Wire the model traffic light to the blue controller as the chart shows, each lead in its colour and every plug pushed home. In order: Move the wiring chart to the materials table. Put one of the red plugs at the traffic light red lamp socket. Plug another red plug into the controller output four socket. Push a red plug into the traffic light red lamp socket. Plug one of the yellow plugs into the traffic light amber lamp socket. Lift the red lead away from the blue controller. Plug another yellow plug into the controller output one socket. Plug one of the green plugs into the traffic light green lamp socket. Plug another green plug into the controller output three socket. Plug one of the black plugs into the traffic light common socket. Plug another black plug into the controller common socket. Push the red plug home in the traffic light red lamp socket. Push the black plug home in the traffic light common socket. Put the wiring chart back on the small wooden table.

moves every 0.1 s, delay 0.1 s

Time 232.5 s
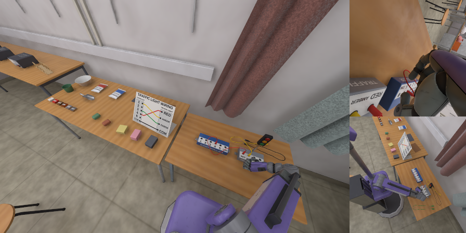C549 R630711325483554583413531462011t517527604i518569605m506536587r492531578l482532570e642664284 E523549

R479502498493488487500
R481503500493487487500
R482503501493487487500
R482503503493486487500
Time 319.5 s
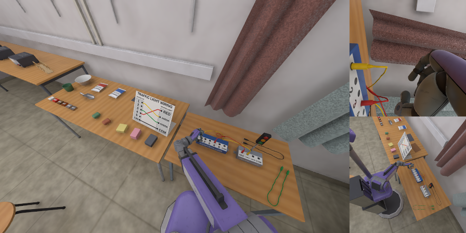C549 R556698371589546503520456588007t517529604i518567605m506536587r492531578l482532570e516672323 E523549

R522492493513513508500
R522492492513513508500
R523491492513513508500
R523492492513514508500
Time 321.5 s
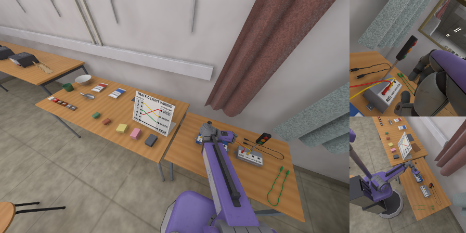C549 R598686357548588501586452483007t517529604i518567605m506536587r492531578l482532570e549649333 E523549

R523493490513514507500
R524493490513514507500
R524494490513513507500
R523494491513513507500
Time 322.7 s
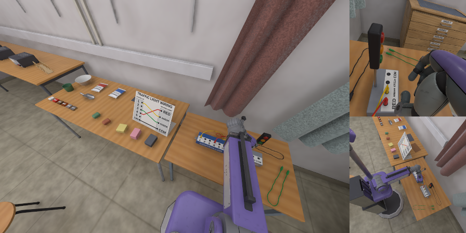C549 R622680348530592527569499428007t517529604i518567605m506536587r492531578l482532570e578633328 E523549

hold
hold
hold
hold
B499494500
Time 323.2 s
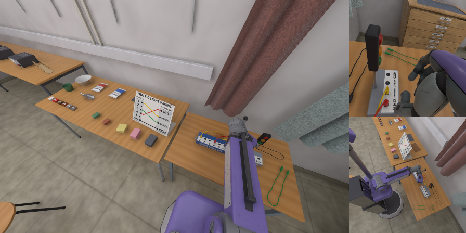C549 R623680348530592527568499426007t517529604i518567605m506536587r492531578l482532570e579633328 E523549

B497484500
B495473500
B494462500
B492453500
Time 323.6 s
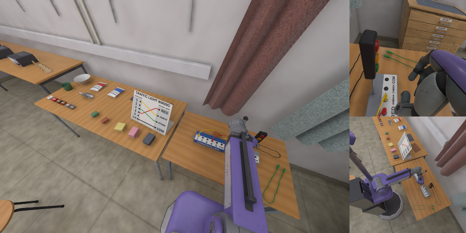C548 R626677345530592527567499426007t517529604i518567605m506536587r492531578l482532570e580630327 E523549

B491446500
B490439500
B489434499
B489432499
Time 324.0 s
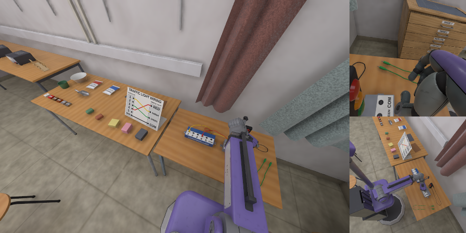C549 R626677342530592527567499426007t517529604i518567605m506536587r492531578l482532570e579630325 E523549

B489433500
B489435500
B490440500
B491445500
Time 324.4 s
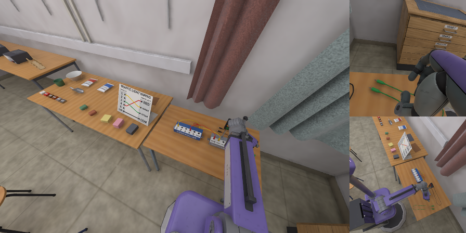C548 R626675347530592526566499425007t517529604i518567605m506536587r492531578l482532570e579628330 E523549

B492454500
B493463499
B495473499
B497485500
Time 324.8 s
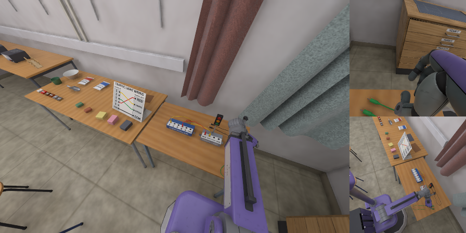C548 R628675343530592526566500425007t517529604i518567605m506536587r492531578l482532570e582628325 E523549

hold
R498499501500500500500
hold
hold
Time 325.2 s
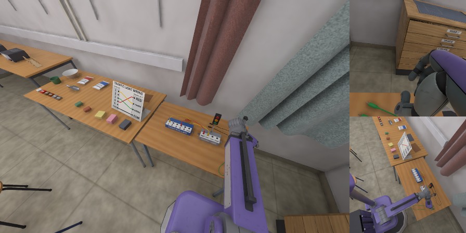C548 R623676349530592527567500426007t517529604i518567605m506536587r492531578l482532570e579629330 E523549

hold
hold
R502507502i500499500
R503515505
R506526509
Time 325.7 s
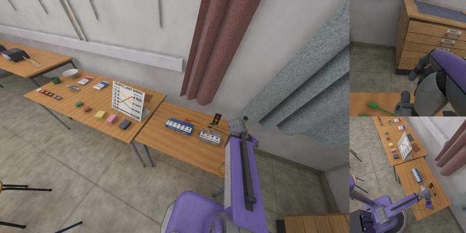C548 R623677349530592527567500426007t517529604i518567605m506536587r492531578l482532570e579630330 E523549

R507533512
R508537514
R508538514
R508538514500499500500
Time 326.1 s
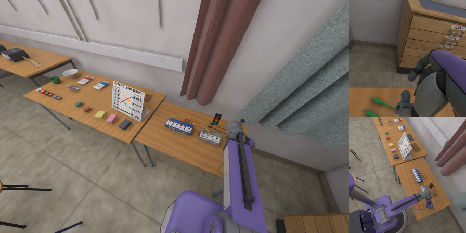C548 R626689354530592527567500426007t517529604i518566605m506536587r492531578l482532570e582640335 E523549

R508538514
R508538513
R508538513
R507539512500499501500
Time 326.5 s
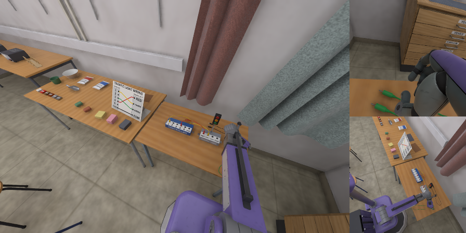C548 R629704359530592527568499427007t517529604i518566605m506536587r492531578l482532570e585653341 E523549

R506538513
R507538513
R507537512
R506531509501499500500
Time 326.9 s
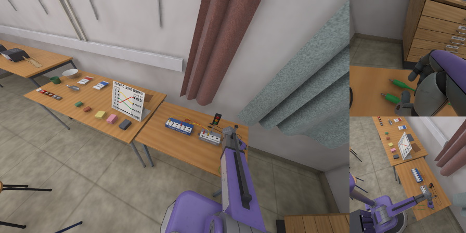C548 R631720365529592527568499427007t517529604i518566605m506536587r492531578l482532570e587666347 E523549

R504522507
R502511503
R501503501
hold
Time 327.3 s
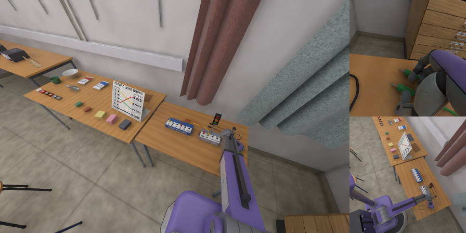C548 R633729368529592528569500428007t517529604i518566605m506536587r492531578l482532570e589674350 E523549

hold
R501500499499501500500
R501503500497502500500
R501505500496502499500
R500505500
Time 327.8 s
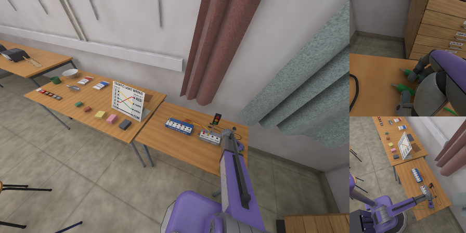C548 R633730368530592526568499427007t517529604i518566605m506536587r492531578l482532570e589675351 E523549

R500504500
R500504500
R500503500
R500502499
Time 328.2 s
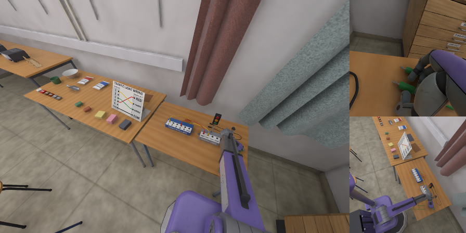C548 R633732368531592523567496426007t517529604i518566605m506536587r492531578l482532570e589677353 E523549

R500501499
hold
hold
hold
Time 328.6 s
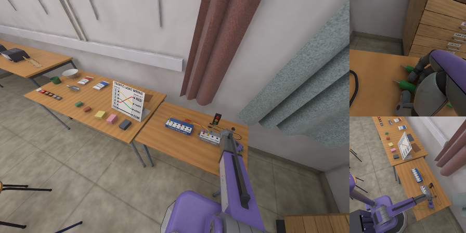C548 R633733368531592524567496426007t517529604i518566605m506536587r492531578l482532570e589678353 E523549

hold
hold
R501500499
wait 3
Rt500503500i500497499
R500500500t500505500i501495499
Ri501495499
R500500499i501495499
Ri501495499
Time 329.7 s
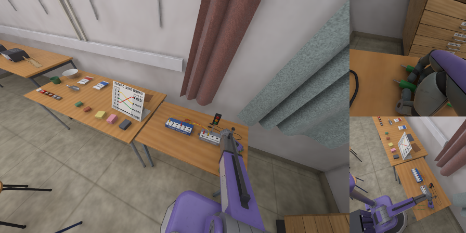C548 R633733368531592524567496426001t518533604i519561604m506536587r492531578l482532570e589678353 E523549

Rt500502500i501495499
Rt500498500i500499500
Rt500501499i500499499m500499498r500499498l501500499
Rm500498496r500499496l501499496
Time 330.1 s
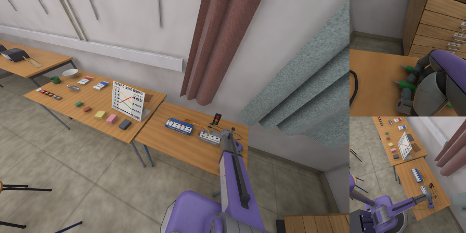C548 R633733368531592524567496426000t518533604i519558604m506536587r492531578l482532570e589678353 E523549

R500501500t500503499i500497498m500498496
Rm500498496r500499496l501499496
Ri500497499m500498496r500499496l501500497
Rm500499496r500499496l501500497
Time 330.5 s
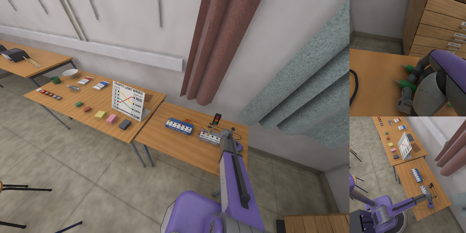C548 R633733368531592524567496426000t518535603i519558604m507534582r492530574l483531566e589678353 E523549

Rr500499496
Rm500500497r500500496
Rl500500499
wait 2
R501497499
R501495499
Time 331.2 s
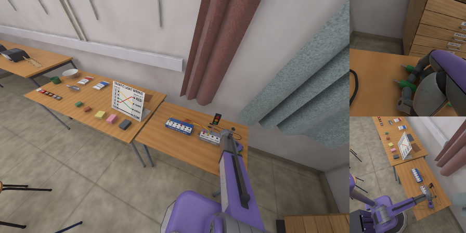C548 R633733368531592524567496426000t518535603i519558604m507534577r492530570l483531562e589678353 E523549

R501491499
R501489498500501501500l501500501
R504488492500504502500
R508490483501507503500m500500501r499500500
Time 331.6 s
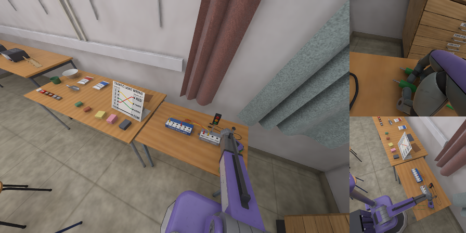C548 R633731368530592523567497426000t518535603i519558604m507534577r492530570l483531562e589676353 E523549

R509490470500510503500
R506491458498512502500
R501493452496511498500
R497496451494510494500
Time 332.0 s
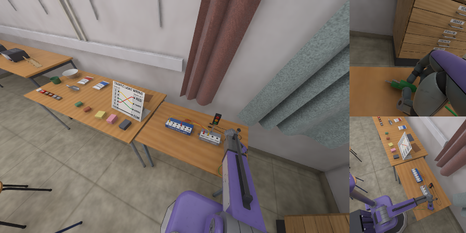C548 R636727358530594520558499419000t518535603i519558604m507533578r492530570l483531562e594671347 E523549

R491498455492508490500
R485498461490507486500
R480497468489505484500
R478494475488503483500r500500499
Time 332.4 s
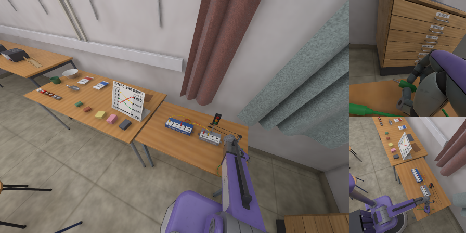C548 R633726340542591507548485413000t518535603i519558604m507533578r492530570l483531562e588674338 E523549

R478491482486500484500i501496498m500500499
R478490489485498485500r500500498
R478489495484498486500t499501499l501500500
R478490501483499487500
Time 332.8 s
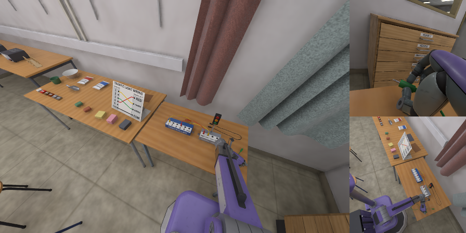C548 R626722332560580492541461418000t518535603i519558604m507534578r492530570l483531562e576682336 E523549

R477490506483499486500
R478490510484499486500
R485489511487497484500
R494490511492494483500
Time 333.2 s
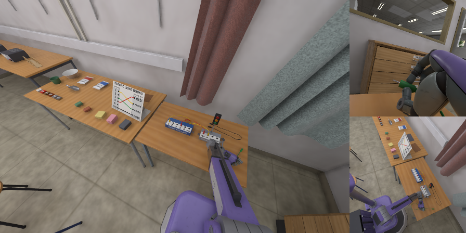C548 R617718333574564478533438429000t518535604i519558604m507534577r492530570l483531562e566690340 E523549

R502489511498491482500
R505488510503490482500i500497498
R504488509506490482500r500500499l501500501
R503488509509491483500
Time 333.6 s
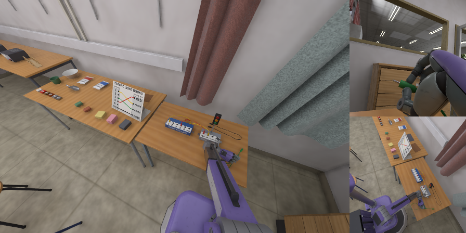C548 R617712337588544483524427436000t518535604i519558604m507534577r492530570l483531562e562697341 E523549

R501493509512492490500
R501499509514493498500
R500505510513495507500
R499505509509497509500
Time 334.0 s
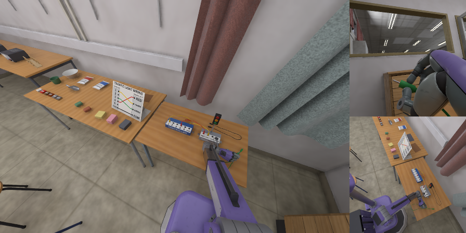C548 R618709342595532498521434428000t518535604i519558604m507534577r492530570l483531562e561699340 E523549

hold
R500500501501499503500m500500499
hold
hold
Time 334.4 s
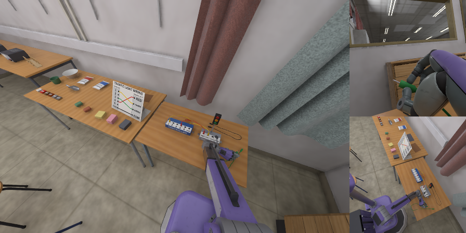C548 R617711344592540504528442424000t518535603i519558604m507534577r492530570l483531562e560695341 E523549

hold
R494506502503502507500
R487513506506503515500
R482516509508503519500
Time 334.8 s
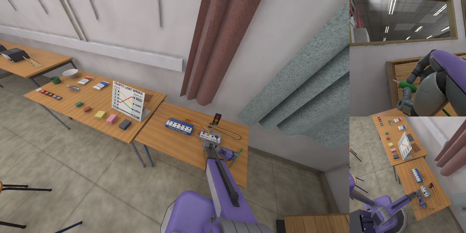C548 R617712345591542504530444423000t518535603i519558604m507534577r492530570l483531562e560694341 E523549

R481515510508503520500
R479515511508502520500
R478515512508502521500
R476515512507501521500
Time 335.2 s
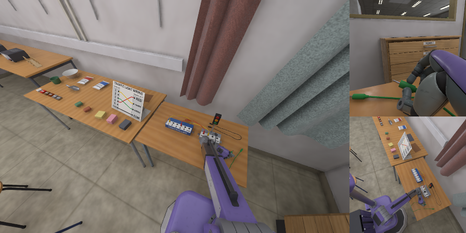C548 R609719349577563506538461416000t518535603i519558604m507534577r492530570l483531562e556687345 E523549

R474516512507501522500
R476519507507502521500
R480521502507503521500
R486519495507504520500
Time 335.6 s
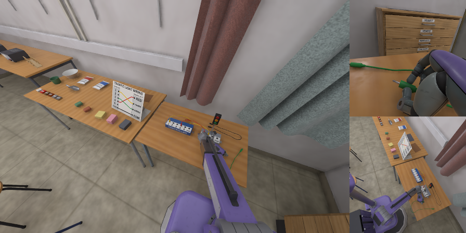C548 R598726353558581511545480413000t517535603i519558604m507534577r492530570l483531562e554681348 E523549

R491514490508506520500
R498507484509508519500
R504501482510509516500
R509498487510509507500
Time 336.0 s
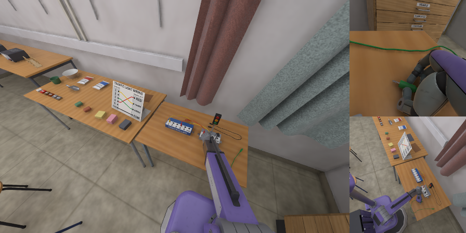C548 R593733351537592517540501408000t518535603i519557603m507534577r492530570l483531562e559676344 E523549

R511497494508508498500
R509497499
Ri500498499m500500501
Rt500501499
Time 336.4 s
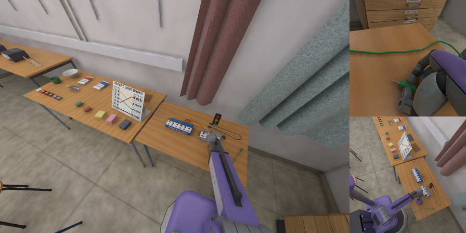C548 R596732348535591523531512406000t518535604i519558603m507534577r492530570l483531562e564673339 E523549

hold
Rm500500501
hold
hold
R500497500
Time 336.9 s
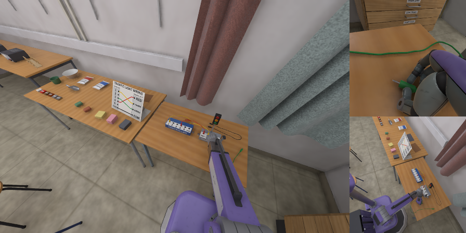C548 R597732348536591523531512406000t518535604i519558603m507533578r492530570l483531562e564673339 E523549

R500494499
R500491499
R501490499501501500500
R500490502502502503500
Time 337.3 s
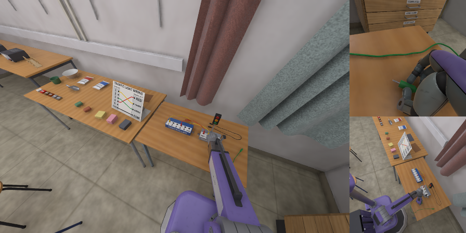C548 R597730348536591523531512406000t518535604i519558603m507533578r492530570l483531562e564672339 E523549

R499490504503503506500
R497489507505505510500
R497487508507507513500
R497486510508509515500
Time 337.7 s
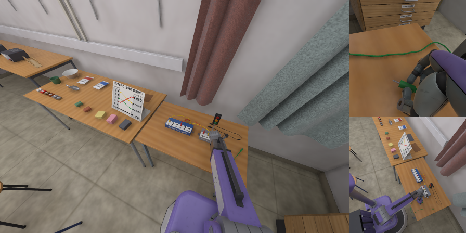C548 R595726350529592526524519405000t518535604i519558603m507533578r492530570l483531562e566667340 E523549

R497487510509509516500
R497489511509510516500
R497490510509510515500t500502499
R497490510509511515500m500500499
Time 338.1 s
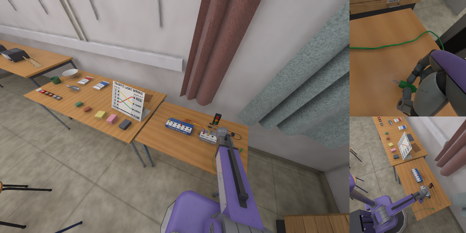C548 R593721354513593534507533406000t518535604i519558603m507533578r492530570l483531562e574658340 E523549

R497490510510511515500
R496490510509511515500
R496491510509511515500t500502498i500497499
R497491510509510515500
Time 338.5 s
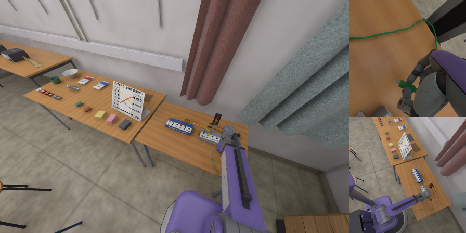C548 R591718359501590543485543411000t518536604i519558604m507533577r492530570l483531562e583653340 E523549

R497491511509510515500
R497492511509510515500
R497492511509511516500
R497492511509511516500
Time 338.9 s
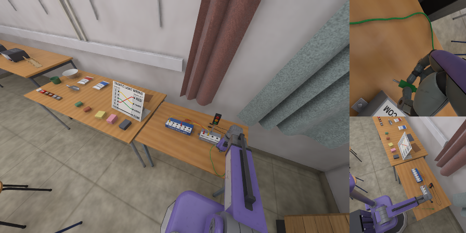C548 R589715364491584554464548420000t518536604i519558604m507533577r492530570l483531562e590651338 E523549

R497491511509510515500
R497492512509510515500
R497492512509510515500
R497493512509510515500
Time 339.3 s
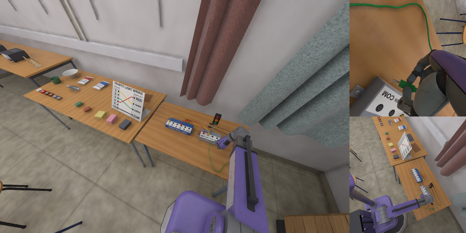C548 R588711369483574565444547432000t518536604i519558604m507533577r492530570l483531562e597652335 E523549

R497492512509510515500
R497493513509511515500
R496493513509511515500
R496494513509511516500
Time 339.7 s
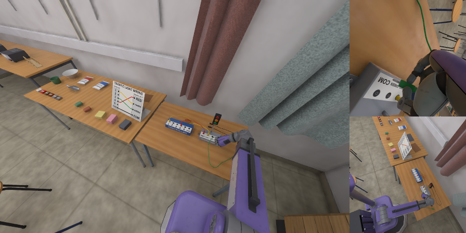C548 R586708375480562575426541446000t518536604i519558604m507533577r492530570l483531562e602655333 E523549

R497495513508511516500
R497496514508511515500
R497497514508511515500
R496498514508511515500
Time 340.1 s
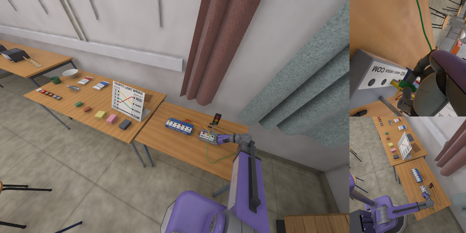C548 R585706381480550584412529462000t518536604i519558604m507533577r492530570l483531562e605660330 E523549

R496499514507511516500
R496503514506512516500
R496506514505512515500
R496508511504510513500
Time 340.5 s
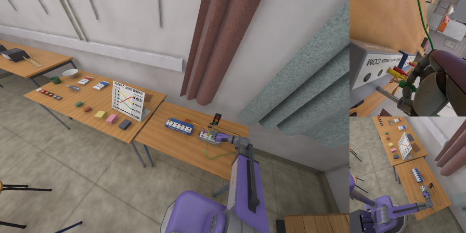C548 R583706387485539591403512479000t518536604i519558604m507533577r492530570l483531562e605668329 E523549

R497507508503507510500
R499505504502504506500
hold
Rm500500501
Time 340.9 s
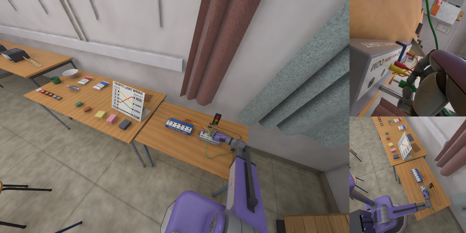C548 R582709390488534593401501487000t518536604i519558604m507533577r492530570l483531562e604676329 E523549

hold
hold
R500500499501500501500
R500501498501500502500
R500504497503500503500
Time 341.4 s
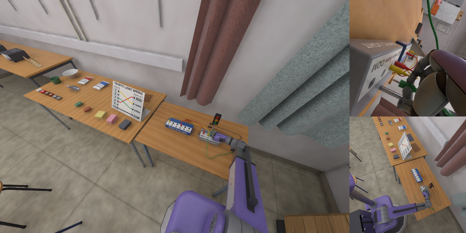C548 R582709390488534593401500488000t518536604i519558604m507533578r492530570l483531562e604676329 E523549

R500505496504500504500
R500507497
R500506497502500503500
R500505498
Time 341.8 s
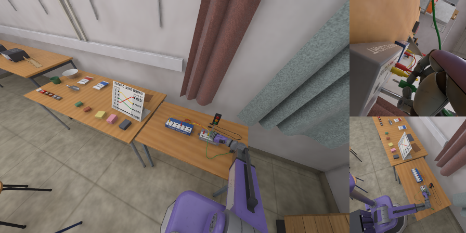C548 R582711389487530595401497488000t518536604i519558604m507533578r492530570l483531562e605681328 E523549

R500503499
hold
hold
R501500499
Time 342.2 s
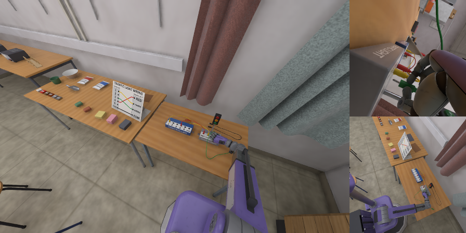C548 R582712389487529595401495487000t518536604i519558604m507533578r492530570l483531562e605683328 E523549

hold
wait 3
R500500500
hold
hold
